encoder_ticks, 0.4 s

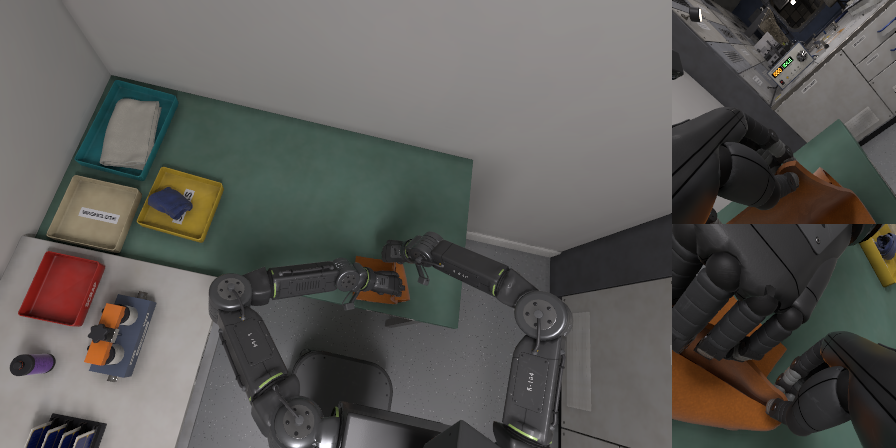R joints 105 6 -133 83 -58 34 139, 519 15 115, 15 -31 -94, -7 95 -32, 0, tips 14 34 103, 17 47 106, 4 43 104, -11 40 103, -23 40 92. L joints 64 47 -93 110 110 -21 -51, 422 5 115, 5 -42 -91, -10 90 -42, 0, tips 12 -38 102, 19 -49 105, 4 -47 105, -11 -43 103, -24 -44 92. Torso joints 761. Base. Camera 217 255 1213, 32 -4 -95, 21 -97 11
3240,2120,536,2987,1393,2438,3627,0,14,34,103,17,47,106,4,43,104,-11,40,103,-23,40,92,2779,2577,987,3297,3298,1811,1468,0,12,-38,102,19,-49,105,4,-47,105,-11,-43,103,-24,-44,92,761,0,0,2048

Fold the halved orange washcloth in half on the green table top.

3216,2022,540,2941,1253,2482,3795,0,15,49,97,16,35,101,4,39,102,-11,40,103,-23,40,92,2545,2622,1203,3248,3522,1724,1124,0,15,-50,97,17,-39,101,4,-43,103,-10,-43,102,-24,-44,92,758,0,0,2048
